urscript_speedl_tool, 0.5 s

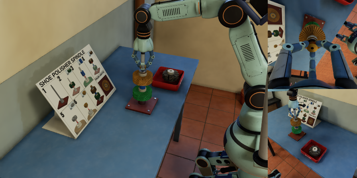R 42 578 1013, 0 100 0, 83 0 -56, 24, tips 0 -20 145, 17 10 146, -18 11 146. Camera 815, 0 58 82, 100 0 0

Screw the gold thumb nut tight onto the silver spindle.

speedl(in_tool([0.000, 0.000, 0.001, 0.00, 0.00, 1.96]), a=5)
rq_move(239)
set_thumb([0.000, 0.000, 0.000])
set_index([-0.002, 0.004, 0.000])
set_middle([0.002, 0.002, -0.002])
